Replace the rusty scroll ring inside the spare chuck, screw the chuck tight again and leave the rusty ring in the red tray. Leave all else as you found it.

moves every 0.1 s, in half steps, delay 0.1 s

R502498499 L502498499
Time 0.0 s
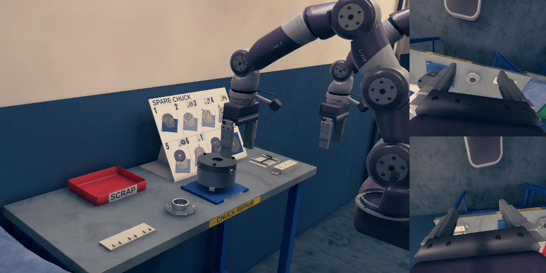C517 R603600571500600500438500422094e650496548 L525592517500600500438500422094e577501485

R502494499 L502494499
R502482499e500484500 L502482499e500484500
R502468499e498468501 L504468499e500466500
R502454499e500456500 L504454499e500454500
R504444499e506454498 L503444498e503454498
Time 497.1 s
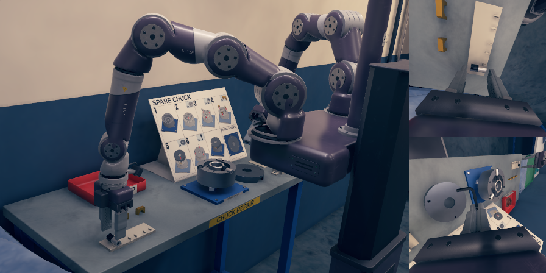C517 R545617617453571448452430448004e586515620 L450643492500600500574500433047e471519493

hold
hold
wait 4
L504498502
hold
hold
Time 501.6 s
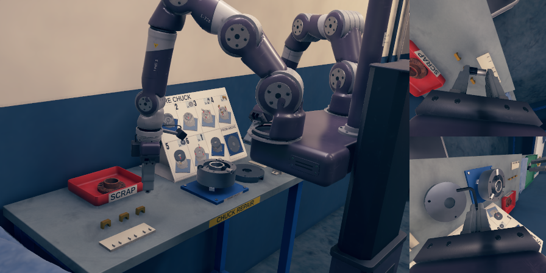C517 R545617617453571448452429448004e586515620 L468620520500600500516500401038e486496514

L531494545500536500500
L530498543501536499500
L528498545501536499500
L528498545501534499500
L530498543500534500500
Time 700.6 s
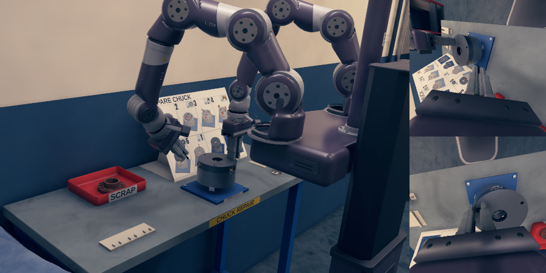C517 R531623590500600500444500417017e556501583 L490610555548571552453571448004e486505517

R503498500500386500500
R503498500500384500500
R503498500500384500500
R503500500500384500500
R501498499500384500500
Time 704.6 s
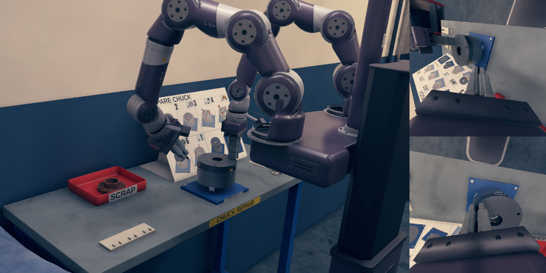C517 R531623590500600500452500412009e557502583 L490610555548571552453571448004e486505517

R504498499500616500500
R503498500501616501500
R503498500501616501500
R503498500499616501500
R503498500499616501500
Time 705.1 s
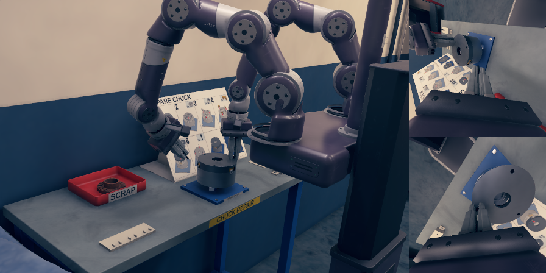C517 R531623590500600501400500498009e557502582 L490610555548571552453571448004e486505517

R503498500500616500500
R503498500501616501500
R503498500501616501500
R503498500500616500500
R503498500500610500500
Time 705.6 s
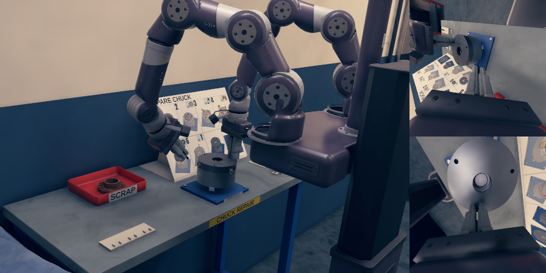C517 R531624590500600500449500586009e557502583 L490610555548571552453571448004e486505517

R503498500500584500500
R503498500500554500500
R503498500500526500500
hold
hold
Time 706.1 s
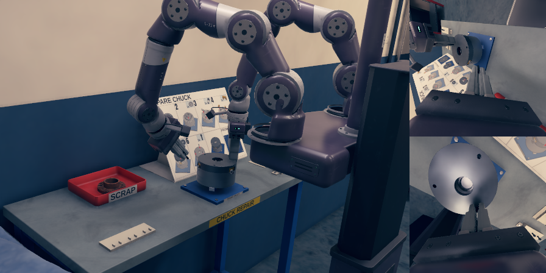C517 R531624590500600500501500600009e557502583 L490610555548571552453571448004e486505517

R503498500500500500515
R503498500500500500508
hold
R503498500
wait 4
R503498500500484500500
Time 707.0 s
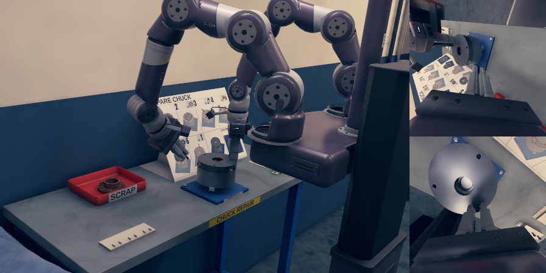C517 R531623590500600500501500600017e557502583 L490610555548571552453571448004e486505517

R503498500500464500500
R503498500500432500500
R501500499500402500500
R503500500500388500500
R503498500499384501500
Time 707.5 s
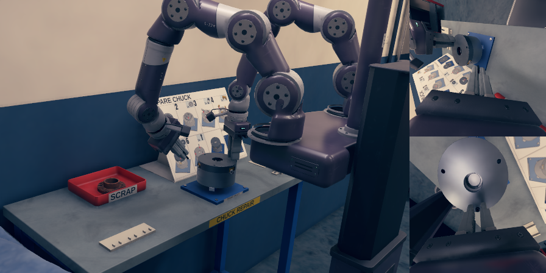C517 R531623590501600500457500590017e557502583 L490610555548571552453571448004e486505517

R503498500499384501500
R503500500500384500500
R503500500500384500500
R504498499500384500500
R503500500500384500500
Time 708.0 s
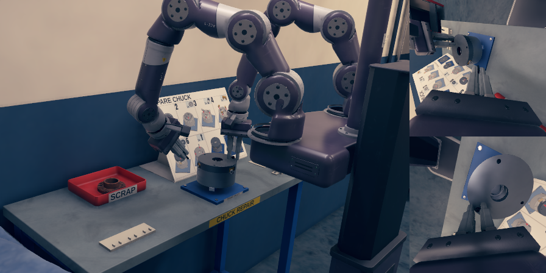C517 R531623590500600500400500508017e557502583 L490610555548571552453571448004e486505517

R503498500500384500500
R503498500500384500500
R503500500500384500500
R503500500500384500500
R503498500500386500500
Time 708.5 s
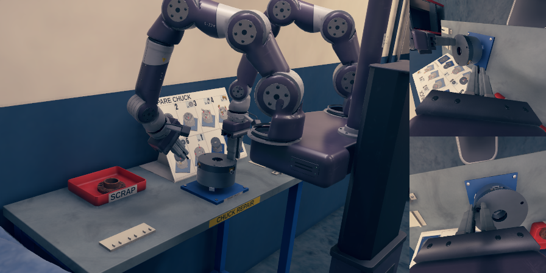C517 R531624590500600500444500417017e557502583 L490610555548571552453571448004e486505517

R503498500500386500500
R503498500500384500500
R503498500500384500500
R503498500500384500500
R503498500500384500500
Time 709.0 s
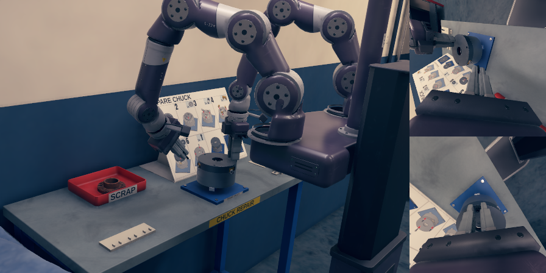C517 R531623590500600500543500410017e557502583 L490610555548571552453571448004e486505517

R501498501500384500500
R503500500501384501500
R503500500501384501500
R503500500500384500500
R501502499500384500500
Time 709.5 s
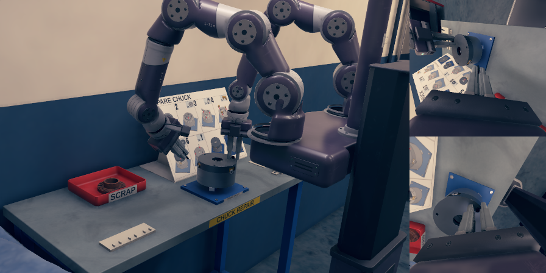C517 R531623590500600500600500492017e557502583 L490610555548571552453571448004e486505517

R501498499500384500500
R503498500500390500500
R503498500500416500500
R503500500500446500500
R503500500500474500500
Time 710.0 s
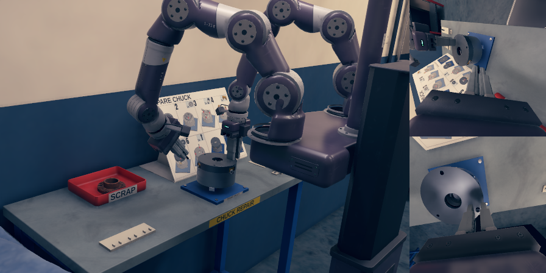C517 R531623590500600500564500577017e557502583 L490610555548571552453571448004e486505517

hold
hold
R503498500500500500483
hold
hold
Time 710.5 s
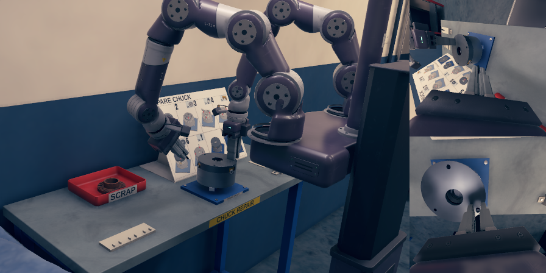C517 R531624590500600500554500584009e557502583 L490610555548571552453571448004e486505517

hold
R503498500499502501500
R503500500499516501500
R503500500500536500500
R503500500500568500500
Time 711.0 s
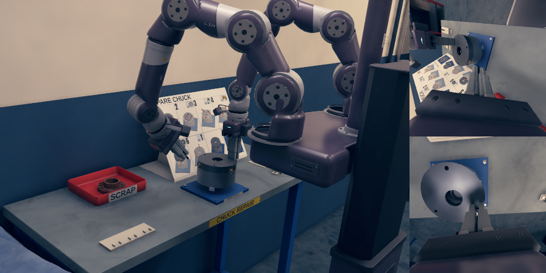C517 R531624590500600500560500580009e557502583 L490610555548571552453571448004e486505517

R503500500500598500500
R503498500500612500500
R503498500500614500500
R503498500501616499500
R503498500501616499500
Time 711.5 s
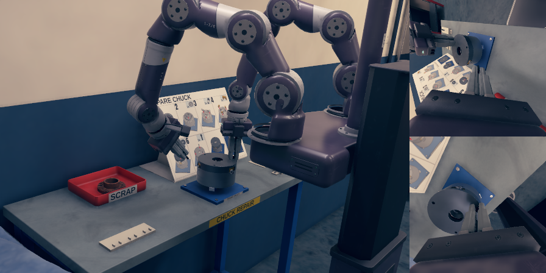C517 R531624590500600500600500502009e557502583 L490610555548571552453571448004e486505517

R503498500500616500500
R503498500500616500500
R501498499500616500500
R500498500500616500500
R500498500501616501500
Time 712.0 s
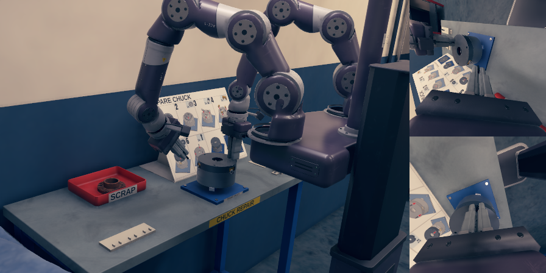C517 R531624590501600500552500414009e557502583 L490610555548571552453571448004e486505517

R500498500501616501500
R501498499499616501500
R501498499499616501500
R501498499500616500500
R501498499500616500500
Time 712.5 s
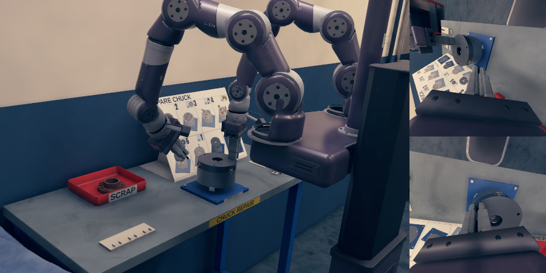C517 R531624590500600500452500412009e557502583 L490610555548571552453571447004e486505517

R501498499501616501500
R501498499501616501500
R501498499500616500500
R501500499499616501500
R500498500500616503500
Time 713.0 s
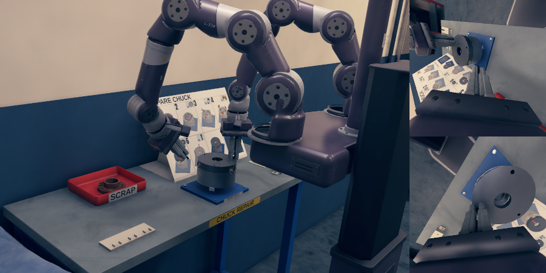C517 R531624590501600500400501498009e556502583 L490610555548571552453571447004e486505517

R501498501501616501500
R501498501500616500500
R501498501500616500500
R503498500501616501500
R503500500501610501500
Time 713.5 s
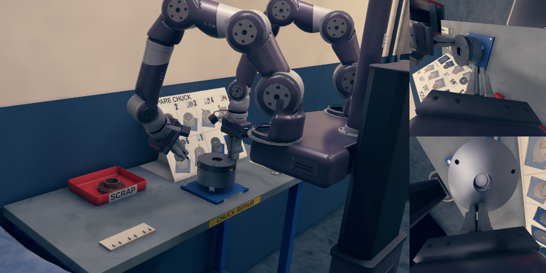C517 R531624590500600500449500586009e556502583 L490610555548571552453571448004e486505517

R504500502500584500500
R504500502500554500500
R504500502500526500500
hold
hold
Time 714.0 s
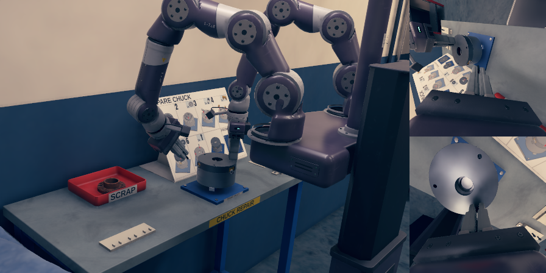C517 R531624590500600500501500600009e557502583 L490610555548571552453571448004e486505517

R504500502500500500515
R504500502500500500508
R503498500
R503500500500500500507
hold
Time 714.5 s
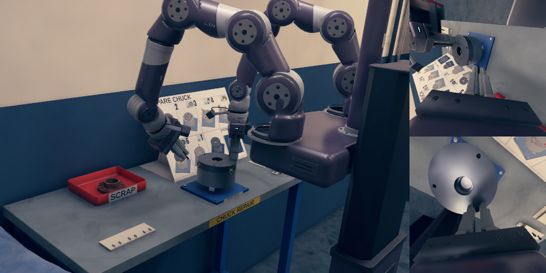C517 R531623590500600500502500600017e557502583 L490610555548571552453571447004e486505517

hold
hold
R503498500500496500500
R503498500500476500500
R503498500500452500500
R503498500500426500503
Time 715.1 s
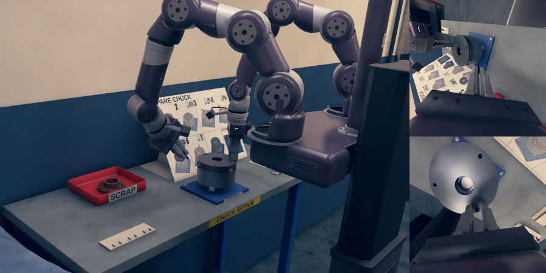C517 R531623590500600500495500600023e557502583 L490610555548571552453571448004e486505517

R503498500500408500500
R503498500499414501495
R503498500499432501500
R503498500500460500500
hold
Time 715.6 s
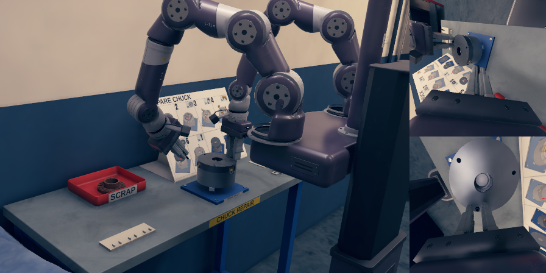C517 R531623590500600500433500574021e557502583 L490610555548571552453571448004e486505517

hold
R503496500500498500500
R503494500500492500500
R503490500500484500500
R503486500500476500500
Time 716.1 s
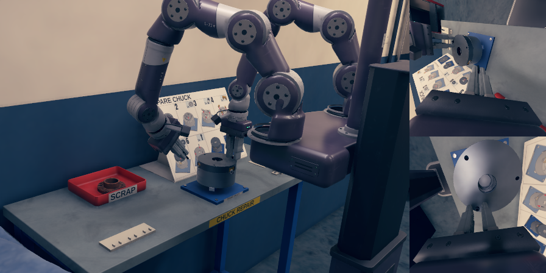C517 R531623591500600500426500567021e557501583 L490610555548571552453571448004e486505517

R503484500499464501500
R503486500499454501500
R504490502500446500500
R506492503500442500500
R506494503500438500500
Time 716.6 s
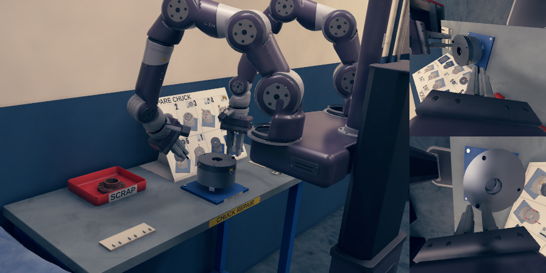C517 R531620591500600500407500538021e559499583 L490610555548571552453571448004e486505517

R507494502500438500500
R507492502500438500500
R507492502500438500503
R507494502500440500500
R507494502500446500496
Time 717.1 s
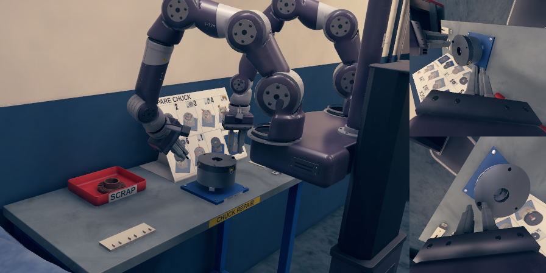C517 R532618591500600500402500483024e560498583 L490610555548571552453571448004e486505517

R504494502500458500500
R504496502500472500500
hold
R503498500
R503498500501500501500
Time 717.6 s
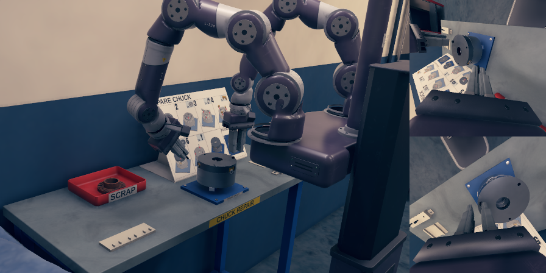C517 R533617592500600500413500452020e561497583 L490610555548571552453571448004e486505517

hold
hold
hold
hold
R510498507500498500500
R521500519500496500500
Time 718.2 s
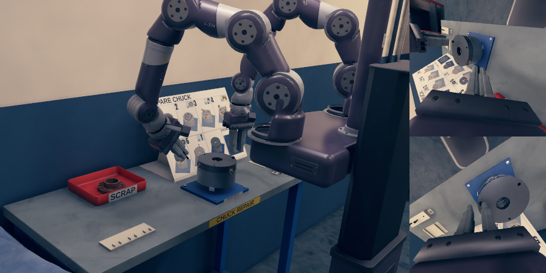C517 R533617592500600500413500451020e561497583 L490610555548571552453571448004e486505517

R539500535500492500500
R552502550500488500500
R561502561500486500500
R566502567500484500500
R566500570500484500500
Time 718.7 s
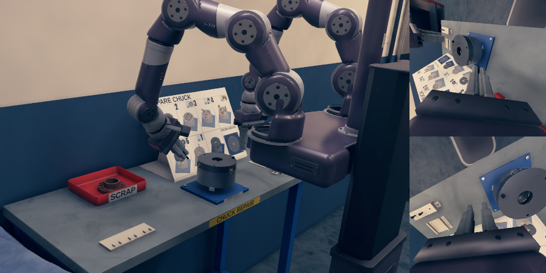C517 R544618603500600500418499443020e566496590 L490610555548571552453571448004e486505517

R567502568501486499500
R566508564501488499500
R566516558501488499500
R568522557501490499500
R569524556501494499500
